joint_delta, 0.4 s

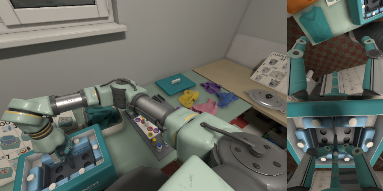R joints 78 3 -81 88 -140 119 -7, 454 73 235, -5 3 -100, -63 -77 1, 9, tips 0 -12 145, 12 7 145, -11 6 145. L joints -14 133 16 86 -85 111 -118, 412 466 541, 0 0 -100, 0 -100 0, 142, tips 0 82 147, 71 -41 147, -71 -41 147. Torso joints 489. Base. Head -38 41. Camera 93 -49 732, 59 -47 -66, -62 -79 0

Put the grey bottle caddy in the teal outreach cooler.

R498496494510490499514497t500518489i476486482m524488483 L500500500500500500500500 B500500500 E501500
